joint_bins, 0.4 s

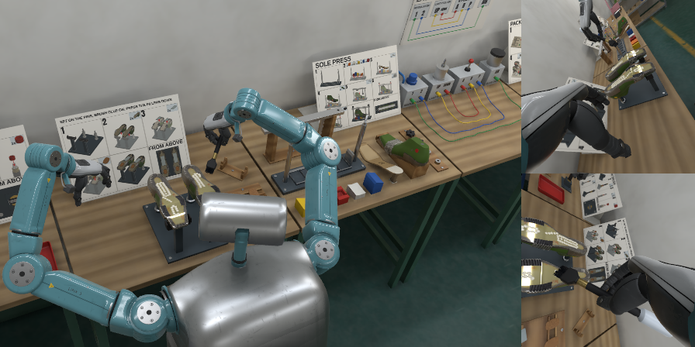R joints 125 32 -69 88 87 -95 11, 553 -144 323, 10 -23 -97, 75 66 -8, 8, tips 15 34 124, 20 58 125, 4 56 126. L joints 118 54 -67 85 -65 93 157, 515 259 292, 0 0 -100, -42 91 0, 85, tips 15 3 125, 21 -97 125, 4 -97 125. Torso joints 208. Base. Camera -572 400 1433, 60 -38 -70, -45 -89 9

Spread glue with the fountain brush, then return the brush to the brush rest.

123 130 126 112 121 128 161 0 128 128 128 128 128 128 128 128 128 128 128 128 128 128 128 128 226 128 128 128 128 128 128 128 128 128 128 128 128 128
